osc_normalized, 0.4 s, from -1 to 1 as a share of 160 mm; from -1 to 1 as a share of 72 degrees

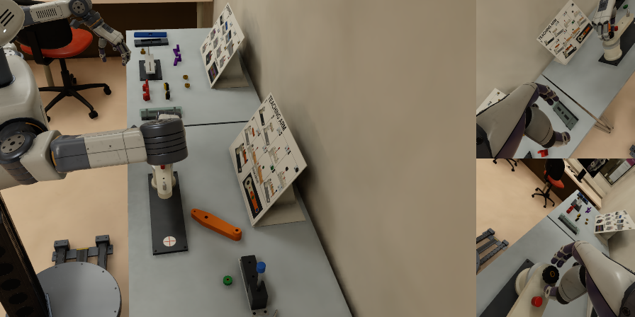R 458 -11 160, 0 -1 -100, 16 99 -1, 44, tips 15 17 124, 23 76 125, 6 77 125, -10 40 66, -21 39 60. L 421 410 305, 0 0 -100, -82 58 0, 65, tips 15 -7 125, 24 -87 126, 7 -87 126, -10 -41 66, -22 -39 60. Base. Camera 146 -1116 1119, 37 66 -65, 90 -44 6

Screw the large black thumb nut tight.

[-0.003, 0.007, 0.003, -0.001, 0.000, 0.422, 0.08, 0.000, 0.000, 0.000, 0.000, 0.000, 0.000, 0.000, 0.000, 0.000, 0.000, 0.000, 0.000, 0.000, 0.000, 0.000, 0.000, 0.000, 0.000, 0.000, 0.000, 0.000, -0.34, 0.000, 0.000, 0.000, 0.000, 0.000, 0.000, 0.000, 0.000, 0.000, 0.000, 0.000, 0.000, 0.000, 0.000, 0.000, 0.000, 0.000, 0.000]
